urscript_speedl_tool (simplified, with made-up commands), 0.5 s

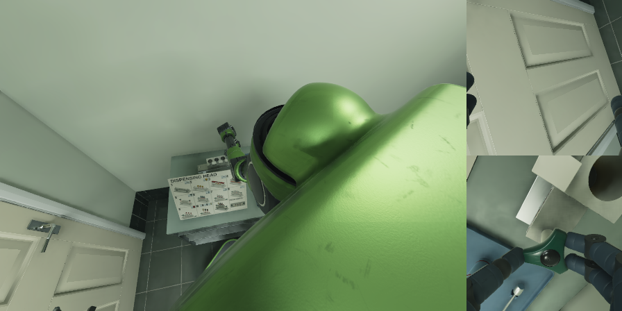R 9 892 611, 1 100 3, -77 -1 64, 36, tips 0 -26 145, 12 26 146, -12 27 146. L -570 805 -164, -65 71 28, 65 71 -27, 126, tips 0 75 145, 12 -74 147, -12 -74 147. Base. Head -52 55. Camera 1013, 0 82 57, 100 0 0

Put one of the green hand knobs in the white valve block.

right: speedl(in_tool([0.000, 0.000, 0.000, 0.00, 0.00, 0.00]), a=5)
right: rq_move(161)
right: set_thumb([0.000, -0.062, 0.017])
right: set_index([0.000, 0.059, 0.016])
right: set_middle([0.000, 0.060, 0.017])
left: speedl(in_tool([0.000, 0.000, 0.000, 0.00, 0.00, 0.00]), a=5)
left: rq_move(0)
left: set_thumb([0.000, 0.000, 0.000])
left: set_index([0.000, 0.000, 0.000])
left: set_middle([0.000, 0.000, 0.000])
set_base([0.000, 0.000, 0.000])
set_head([0.00, 0.00])
